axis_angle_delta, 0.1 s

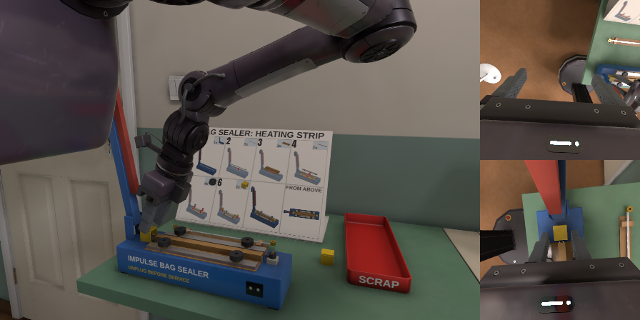R 363 22 101, 0 42 -91, 100 -2 0, 36. L 494 289 347, 0 0 -100, 0 -100 0, 110. Base. Camera -130 -349 341, 92 33 -18, 34 -94 0

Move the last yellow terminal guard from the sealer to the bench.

right position: 0.0 0.1 -0.6
left position: 0.0 0.0 0.0; rotation: 0.63 -0.78 0.02 0.1
base: 0.0 0.0 0.0
